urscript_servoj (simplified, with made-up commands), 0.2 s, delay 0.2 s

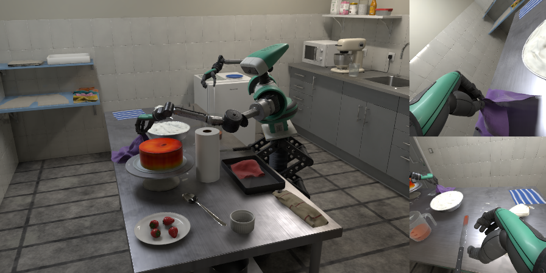R joints 45 118 -23 116 158 -53 0, 426 -280 1086, -14 65 -74, 98 21 0, 40, tips 15 19 124, 21 75 125, 4 75 125, -12 74 122, -27 76 110. L joints 87 46 -50 51 87 -50 -41, 766 390 972, 42 0 -91, -80 48 -37, 0, tips 15 -39 125, 21 -52 126, 4 -46 125, -13 -47 121, -28 -49 109. Torso joints 172. Base. Camera 335 2180 1594, 5 -94 -34, -100 -5 -1
right: servoj([0.7863, 2.0657, -0.4031, 2.0175, 2.7634, -0.9276, 0.0084])
right: rq_move(148)
right: set_thumb([0.015, 0.019, 0.124])
right: set_index([0.021, 0.075, 0.125])
right: set_middle([0.004, 0.075, 0.125])
right: set_ring([-0.012, 0.074, 0.122])
right: set_little([-0.027, 0.076, 0.110])
left: servoj([1.5249, 0.8044, -0.8729, 0.8968, 1.5265, -0.8694, -0.7143])
left: rq_move(255)
left: set_thumb([0.015, -0.039, 0.125])
left: set_index([0.021, -0.052, 0.126])
left: set_middle([0.004, -0.046, 0.125])
left: set_ring([-0.013, -0.047, 0.121])
left: set_little([-0.028, -0.049, 0.109])
set_torso([0.172])
set_base([0.000, 0.000, 0.0000])

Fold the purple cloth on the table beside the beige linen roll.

right: set_thumb([0.015, 0.020, 0.124])
right: set_little([-0.027, 0.077, 0.110])
left: servoj([1.5783, 0.8621, -0.8604, 0.9905, 1.4928, -0.9589, -0.5625])
left: set_thumb([0.017, -0.060, 0.117])
left: set_index([0.020, -0.039, 0.121])
left: set_middle([0.005, -0.042, 0.123])
left: set_ring([-0.013, -0.047, 0.122])
left: set_little([-0.028, -0.050, 0.109])
